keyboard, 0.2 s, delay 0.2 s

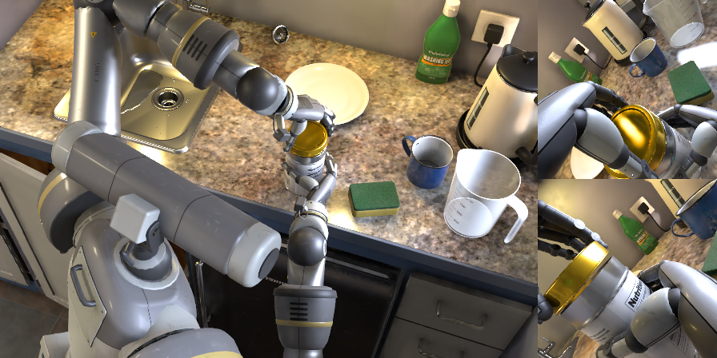R 98 1063 863, -47 0 88, 88 -1 47, 75, tips 14 -4 104, 18 86 105, 3 79 106, -10 80 102, -24 89 85. L 101 993 857, 5 100 3, -90 6 -44, 79, tips 12 8 104, 18 -82 105, 4 -84 106, -11 -81 102, -23 -79 90. Camera 1137, 2 80 61, 100 -2 0

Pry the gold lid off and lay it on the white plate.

R> x15 L> a1 r8 j1 x15
